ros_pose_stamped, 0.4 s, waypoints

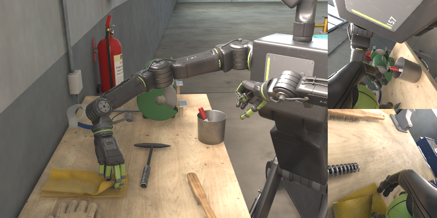R 640 -268 37, 15 -5 -99, 24 97 -1, 39, tips 16 21 125, 25 74 127, 6 75 125, -10 40 63, -22 40 57. L 271 -56 217, 11 -56 -82, 70 64 -33, 34, tips 16 -22 125, 24 -71 126, 6 -71 125, -10 -40 66, -22 -39 60. Camera 1171 486 648, -66 -65 -38, -70 71 -2
right_pose: {position: {x: 0.6396, y: -0.2679, z: 0.0373}, orientation: {x: 0.118, y: 0.990, z: -0.014, w: 0.077}}
right_gripper: {position: 0.0391}
right_thumb: {thumb_x: 0.0156, thumb_y: 0.0206, thumb_z: 0.1249}
right_index: {index_x: 0.0247, index_y: 0.0744, index_z: 0.1266}
right_middle: {middle_x: 0.0065, middle_y: 0.0750, middle_z: 0.1254}
right_ring: {ring_x: -0.0099, ring_y: 0.0398, ring_z: 0.0626}
right_little: {little_x: -0.0218, little_y: 0.0399, little_z: 0.0567}
left_pose: {position: {x: 0.2707, y: -0.0559, z: 0.2174}, orientation: {x: 0.347, y: 0.890, z: -0.249, w: 0.161}}
left_gripper: {position: 0.0343}
left_thumb: {thumb_x: 0.0156, thumb_y: -0.0220, thumb_z: 0.1246}
left_index: {index_x: 0.0242, index_y: -0.0713, index_z: 0.1257}
left_middle: {middle_x: 0.0061, middle_y: -0.0713, middle_z: 0.1252}
left_ring: {ring_x: -0.0101, ring_y: -0.0398, ring_z: 0.0660}
left_little: {little_x: -0.0215, little_y: -0.0389, little_z: 0.0597}

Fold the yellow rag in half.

right_pose: {position: {x: 0.6473, y: -0.2707, z: 0.0365}, orientation: {x: 0.275, y: 0.961, z: -0.007, w: 0.007}}
right_gripper: {position: 0.0591}
right_thumb: {thumb_x: 0.0150, thumb_y: 0.0106, thumb_z: 0.1241}
right_index: {index_x: 0.0242, index_y: 0.0828, index_z: 0.1248}
right_middle: {middle_x: 0.0063, middle_y: 0.0832, middle_z: 0.1250}
right_ring: {ring_x: -0.0099, ring_y: 0.0408, ring_z: 0.0656}
right_little: {little_x: -0.0209, little_y: 0.0387, little_z: 0.0592}
left_pose: {position: {x: 0.2706, y: -0.0559, z: 0.2174}, orientation: {x: 0.347, y: 0.890, z: -0.249, w: 0.161}}
left_thumb: {thumb_x: 0.0155, thumb_y: -0.0217, thumb_z: 0.1246}
left_index: {index_x: 0.0241, index_y: -0.0722, index_z: 0.1257}
left_middle: {middle_x: 0.0061, middle_y: -0.0717, middle_z: 0.1253}
left_ring: {ring_x: -0.0101, ring_y: -0.0398, ring_z: 0.0659}
left_little: {little_x: -0.0213, little_y: -0.0388, little_z: 0.0597}
